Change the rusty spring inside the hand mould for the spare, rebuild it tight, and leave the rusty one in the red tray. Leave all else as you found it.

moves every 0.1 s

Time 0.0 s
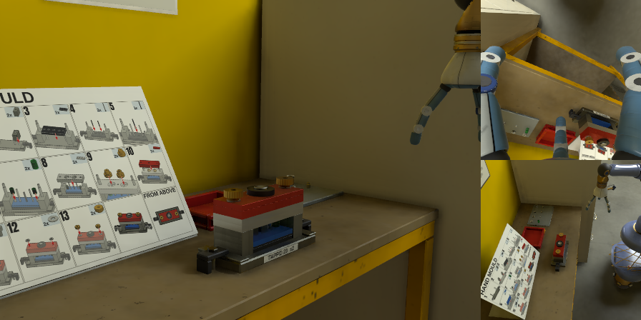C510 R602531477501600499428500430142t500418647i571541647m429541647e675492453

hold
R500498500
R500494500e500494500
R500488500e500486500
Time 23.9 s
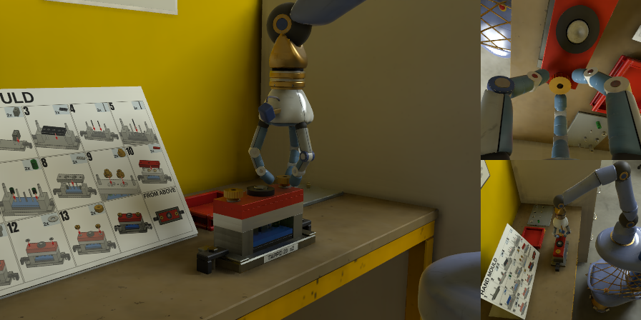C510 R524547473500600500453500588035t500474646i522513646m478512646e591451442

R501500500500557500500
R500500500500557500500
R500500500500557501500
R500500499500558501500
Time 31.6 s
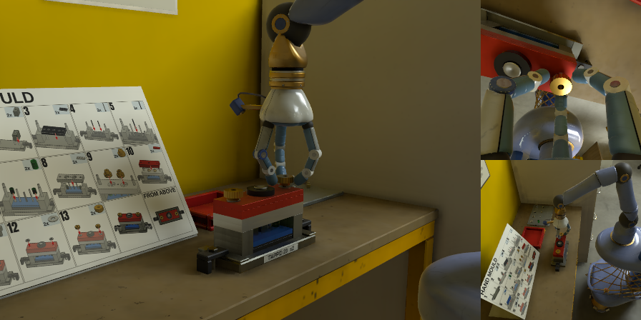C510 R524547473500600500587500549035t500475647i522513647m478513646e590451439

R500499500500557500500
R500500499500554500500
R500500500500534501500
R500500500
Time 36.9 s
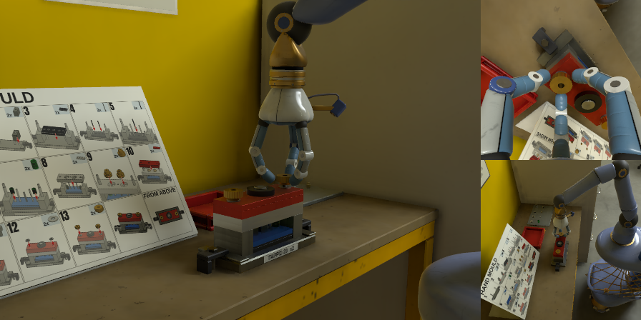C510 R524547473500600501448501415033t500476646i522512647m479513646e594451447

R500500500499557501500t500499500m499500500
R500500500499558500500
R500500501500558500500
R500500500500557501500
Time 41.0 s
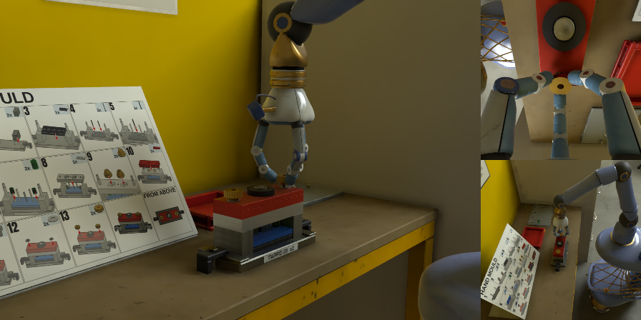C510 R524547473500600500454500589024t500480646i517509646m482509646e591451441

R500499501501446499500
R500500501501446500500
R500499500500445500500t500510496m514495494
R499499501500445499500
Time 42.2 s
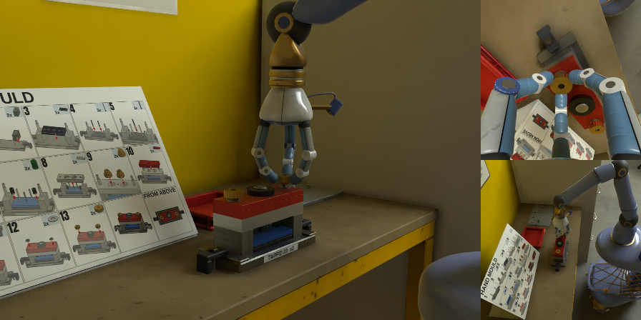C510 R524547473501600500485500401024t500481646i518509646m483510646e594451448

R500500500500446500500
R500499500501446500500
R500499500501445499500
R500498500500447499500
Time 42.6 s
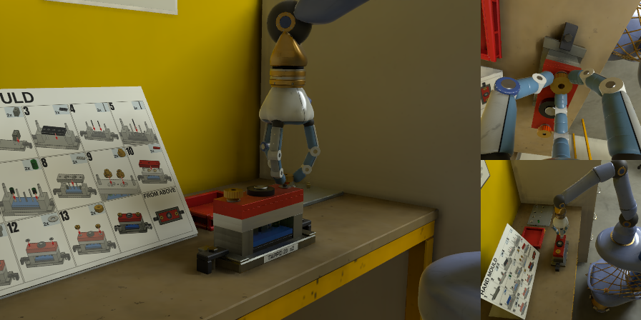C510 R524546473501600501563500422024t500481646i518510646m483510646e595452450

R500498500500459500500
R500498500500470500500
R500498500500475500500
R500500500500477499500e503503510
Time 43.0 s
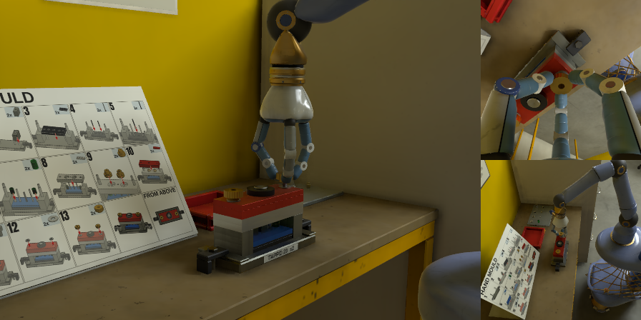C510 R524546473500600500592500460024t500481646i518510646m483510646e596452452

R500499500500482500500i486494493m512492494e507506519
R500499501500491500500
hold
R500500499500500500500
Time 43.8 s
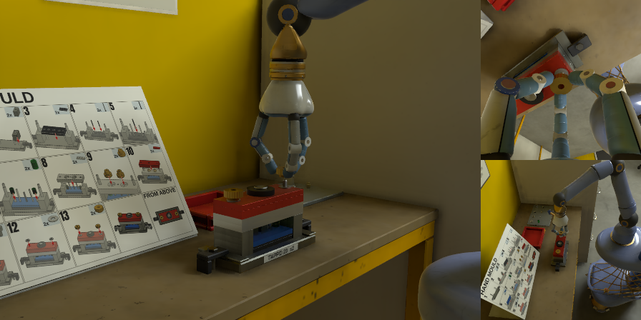C510 R524542473500600501595500470024t500481646i517510646m482509646e599453458

R510486507500515500500
R517489511500525500500
R524494516500535500500
R529498520500543500500
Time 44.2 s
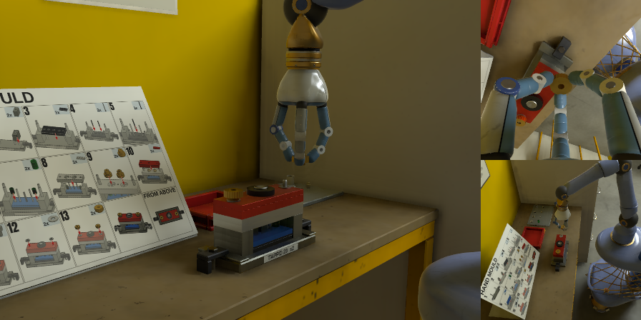C510 R532539479500600501573500432024t500481646i517510646m482509646e604450452

R531500522500548500500
R533500523500551500500
R534499523500551501500i488492494m513493493
R534499523500551500500
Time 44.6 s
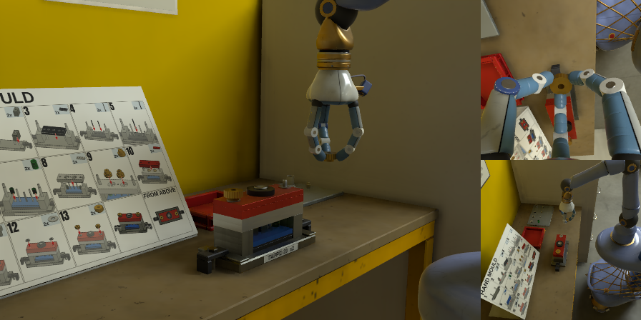C510 R547539489499600501504501400024t500480646i517510646m482509646e608448443

R534499523500551500500
R534500523500551500500
R534501523500551500500
R533503523500551500500
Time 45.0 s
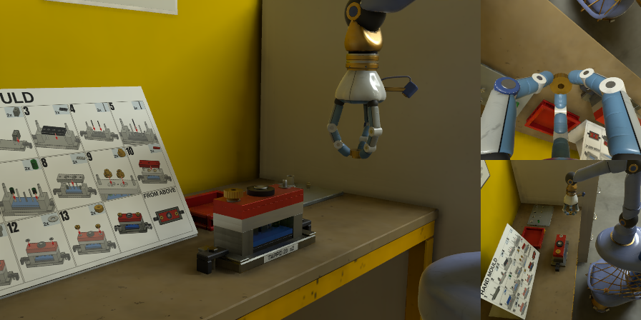C510 R562539499500600500432500427024t500480646i518509646m483510646e610447440

R533506523500551500500
R533511523500550500500
R531517522500547500500
R526525518500540500500
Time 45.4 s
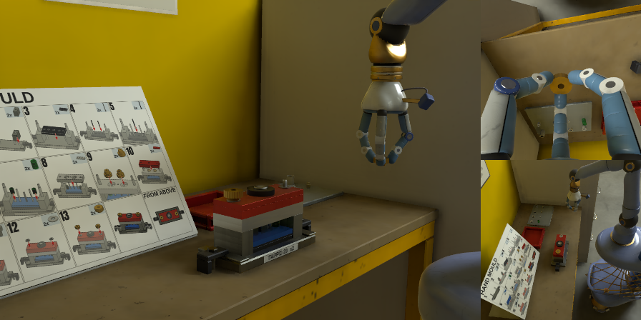C510 R576546509500600500400500492024t500480646i518509646m483510646e612447444

R518536512500526500500
R509542506501514500500
R503542502
R500536500i487494494m512493494
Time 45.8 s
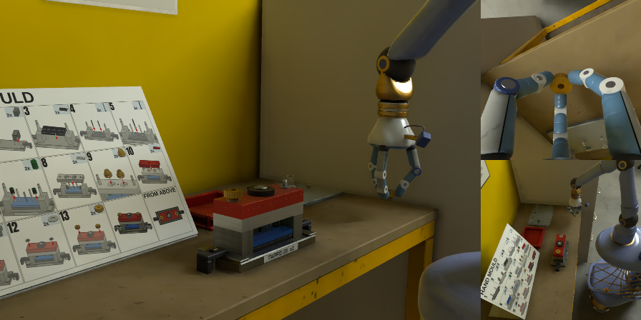C510 R580564511500600500401500512024t500480646i518509646m483510646e612450454

R499527500
R499519499
R500514500
R500510500
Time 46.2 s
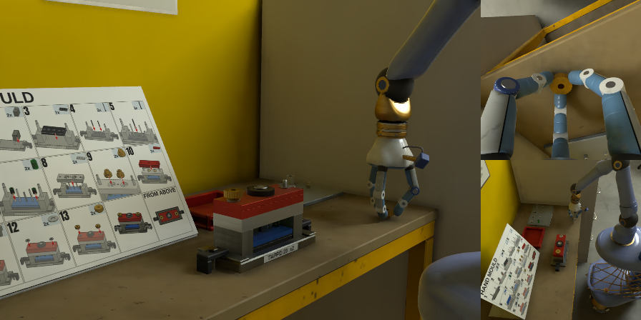C510 R579572511500600501401500511024t500480646i518510646m482510646e611453460

R500504500500500500500
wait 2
Rt500506498i493496497m507496497
R500499500t500501500i499500500m501500500
R500498500t500499500i501500500m499500500
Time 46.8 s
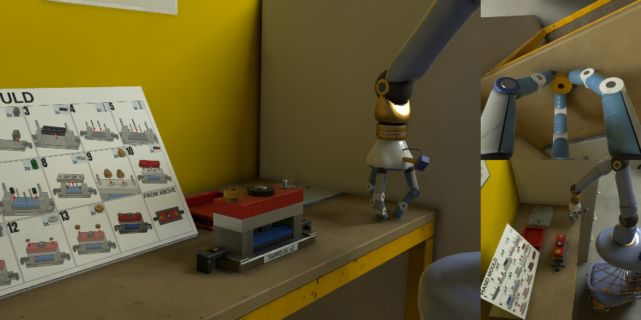C510 R579572511500600500401500511026t500480646i519510647m481510647e611453461

R500498500t500499500i501501500m499501500
R500498500t500498499i501501499m499501499
R500497500t500497499i502501499m498501499
R500491500t500492500i507504500m493504500
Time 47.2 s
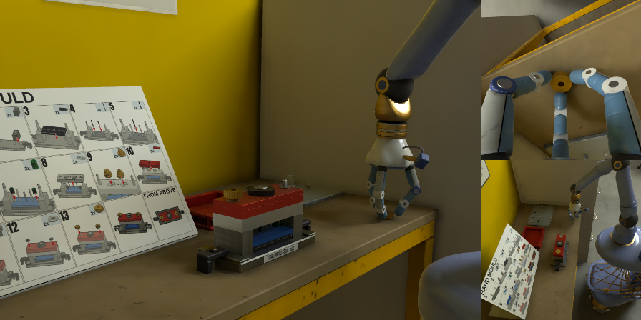C510 R579571511500600500401500511031t500476646i520511646m480511646e611453461

R499483499t500489501i509506501m491505501
R498472498500502500500m492505501
R495463496500505500500
R487455490500513500500i502501500
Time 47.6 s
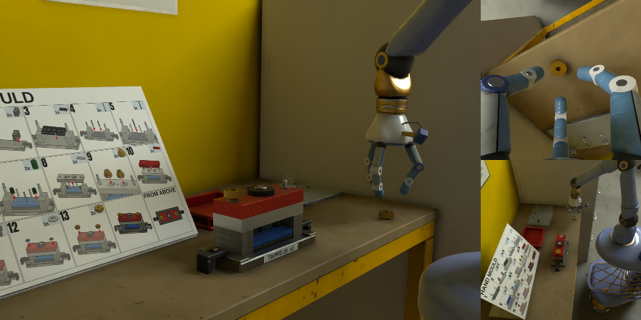C510 R578557510500600501402500517050t500467647i528517647m471516647e612450452

R479452482499523500500
R468459474499534501500
R460471468499543501500
R454483463499548501500
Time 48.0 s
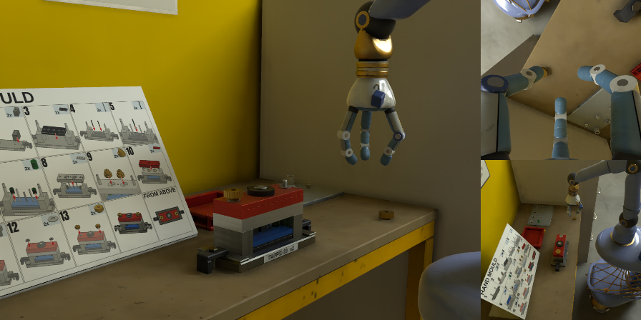C510 R563541498500600501425500567051t500466647i529517647m471517647e610447439

R451492461499551501500
R450498461499553501500
R451500460499553501500
R451500460499553502500
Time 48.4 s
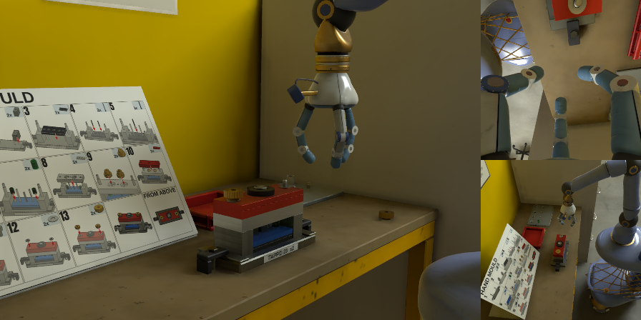C510 R542540480501600501495499600051t500466647i529517647m471517647e606447439

R450501460500553502500
R450501460499553502500e479507514
R451501460499552502500
R451501460499552502500
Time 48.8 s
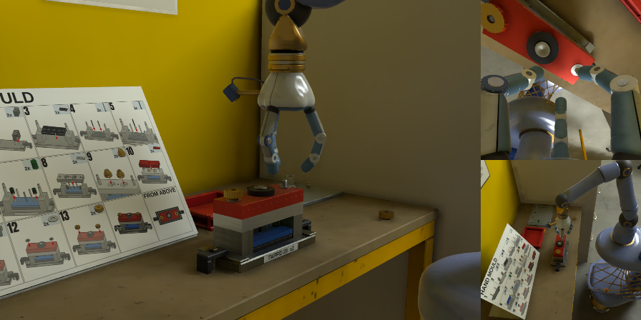C510 R520540463501600501568499573051t500466647i529517647m471517647e596450444

R453501462499549502500
R460501467500543501500
R468501473500535501500
R477502482500524501500
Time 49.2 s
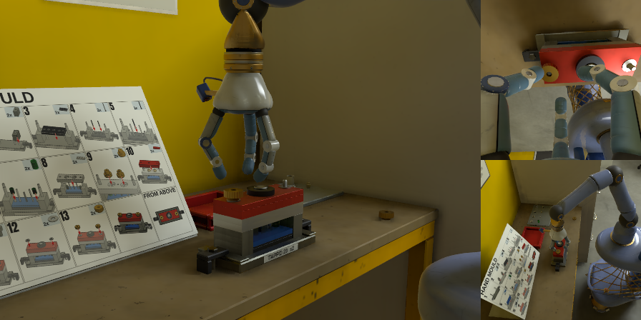C510 R504541450501600501598499521051t500466647i529517647m471517647e583455445

R486504489499514501500
R494503495499507501500
R498501499500502501500
hold
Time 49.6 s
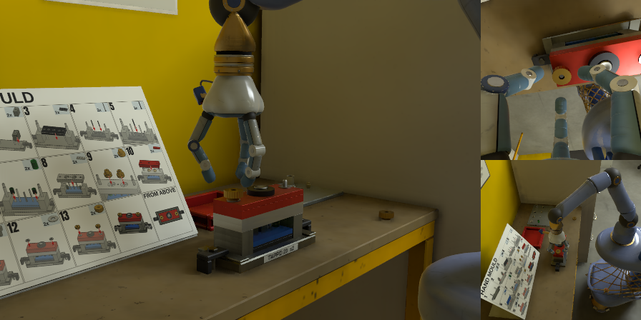C510 R501542448500600500599499512051t500466647i529517647m471517647e580456445

hold
R501502500t500503500i497498500m503498500
R502506500t500505500i495497500m505497500
R501510500t500505500
R500512500t500501499i498499499m502499499
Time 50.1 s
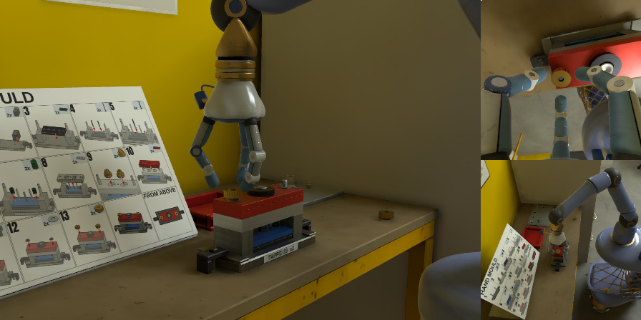C510 R502544448500600500599500512043t500471647i525514647m475515647e579456445

R500510500t500508497i490494496m510494496
R501507500t500502500i498499500m502499500
R501504500t500506498i492495497m508495497
Rt500513495i483490492m517490492
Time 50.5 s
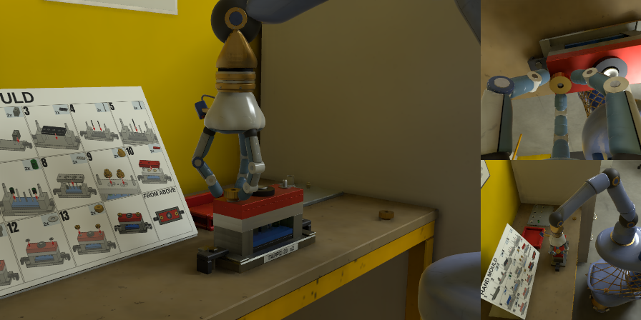C510 R502548448500600500599500513031t500475645i520511645m480512645e579457445

Rt500498501i503502501m497502501
Ri507504503m494504503
Rt500494503i508505503m493505503
Ri504502501m496502501
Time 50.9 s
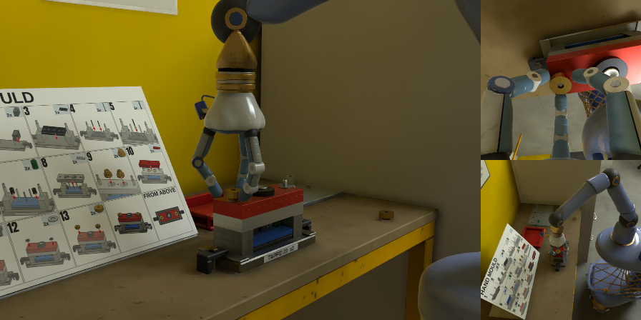C510 R502548448500600500599500513037t500474646i523513647m477513647e579457445

Rt500504500i496498500m504498500
Rt500506500
Rt500506500m505497500
Rt500505500i495497500m505497500
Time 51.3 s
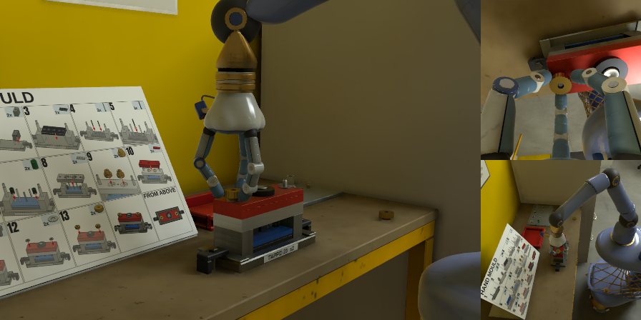C510 R502548448500600500599500513029t500478647i520511647m481511647e579457445

Ri496497500m505497500
Rt500500499i498499500m501499500
R500500500500496501500t500511495i488493493m513493493
R500500500500490501500t500521489i476487485m524486484
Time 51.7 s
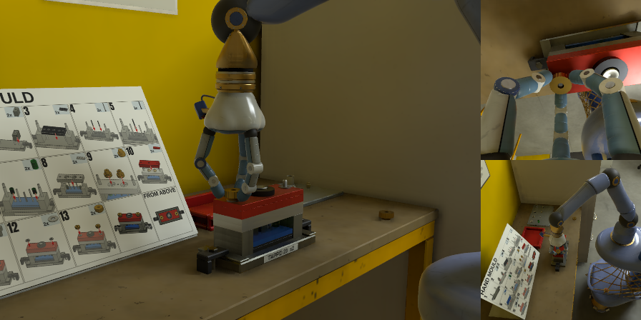C510 R502548448500600500599500515025t500479647i518510647m482510647e579457445

R500500500500485500500t500528485i469482477m532482476
R500499500500483499500
R500499500500481500500t500526485
R500499500500479500500
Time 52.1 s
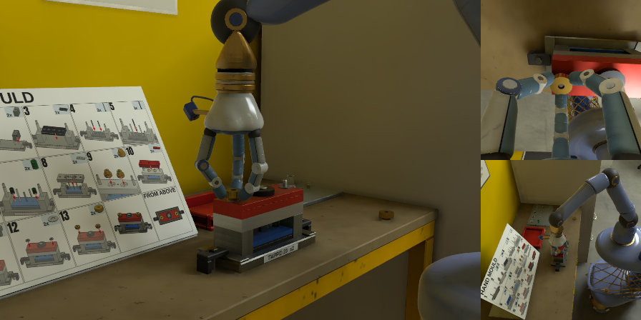C510 R502548448500600500592500539023t500482646i517511646m483510646e579457446

R500499500500477500500t500525486i470481478e501501508
R500499500500475500500
R501499501500473500500
R500499500500473500500
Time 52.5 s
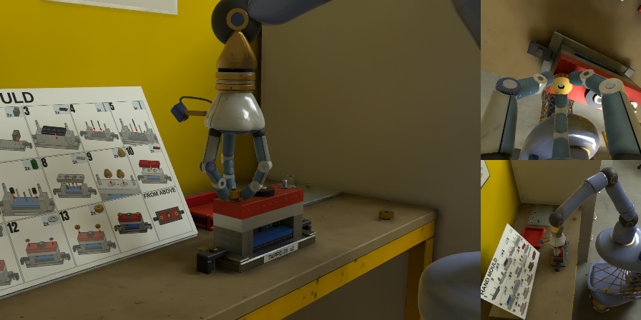C510 R502548448500600500570500571023t500481646i517510646m483510646e579458449

R500499500500479500500
R500499500500490500500
hold
hold
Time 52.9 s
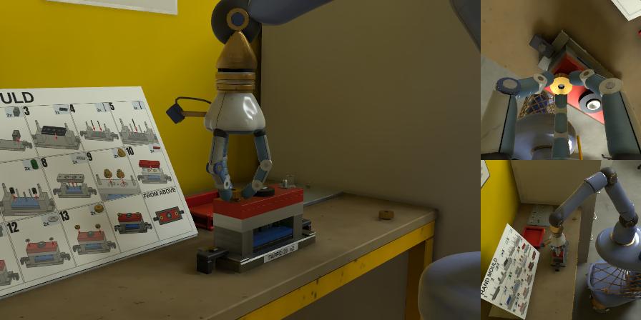C510 R502548448500600500555500583023t500482646i517510646m483510646e579458450

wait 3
R500498501
hold
hold
R500498500501492500500t500521489i475484482m526484482
R500498500501483500500t500518491i478486485m523486485
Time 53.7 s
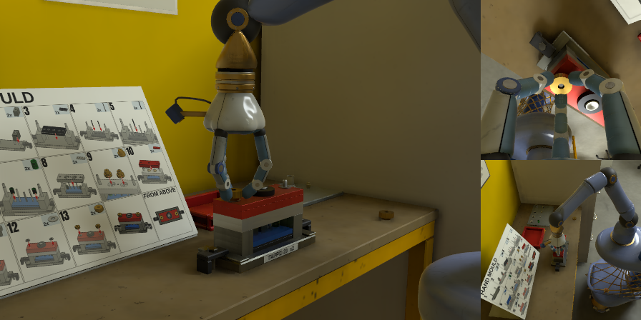C510 R502548448500600500548500588023t500481646i517510646m483510646e579458450

R500498501500475500500t500516493i481487488m521488488
R500498501500466500500t500514493i483488489m519489489e502503510
R500498500501455500500t500514494i484489491m518490490
R500499500501446500500t500513494i485490491m517491491
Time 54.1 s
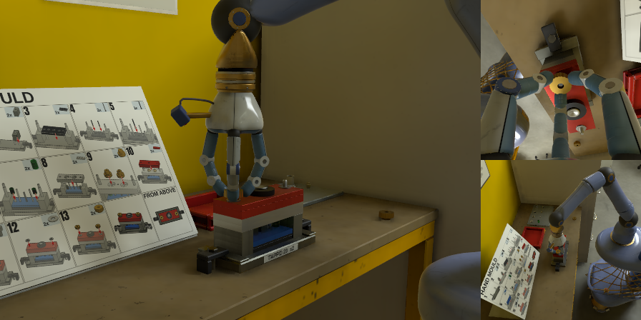C510 R502548448500600500491500600024t500480647i517510646m483510646e579459454

R500499500500442500500i486490492m516492491e501506516
R500499500500442500500t500512495i486491492m516492492
R500499500501442500500i487491493m515492492
R500499500501443500500e500509518
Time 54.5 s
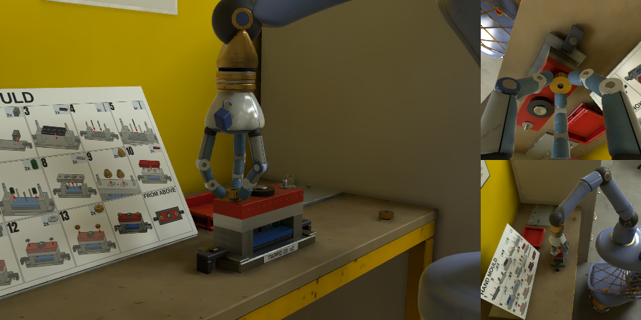C510 R502548448500600500417499556024t500480647i517510646m483510646e580462460

R500499500500442500500
R500499500500442499500
R500499500501442500500e498513518
R500499500501441500500
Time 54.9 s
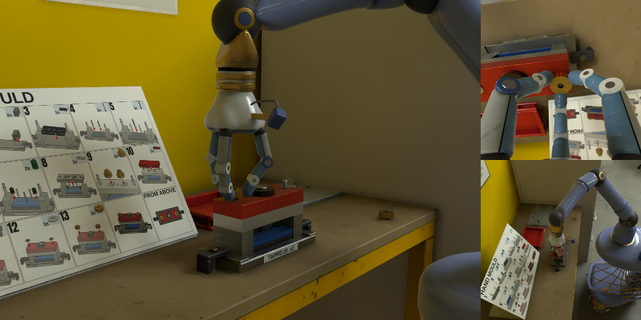C510 R502547448500600500404500471024t500480647i517510646m483510646e579467469

R500499500501442500500t500511495m514493493e497515519
R500499500501442500500
R500499500500442500500
R500499500501443500500e496518516
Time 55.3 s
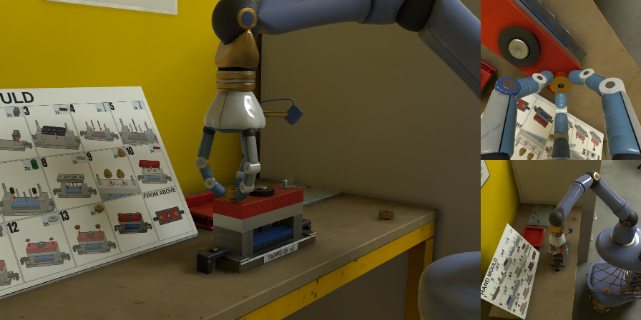C510 R502547448500600500463500407024t500480647i518510646m483510646e578473476

R500499500501443500500
R500499500501442500500
R500499500501442500500e495518514
R500499500501442500500
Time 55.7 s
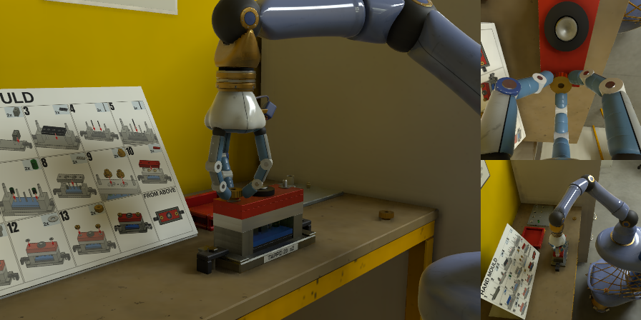C510 R502547448500600500549500413024t500480646i518510646m483511646e576482483

R500499500501442500500m513491493
R500499500501446500500e495518509
R500499500500467500500
hold
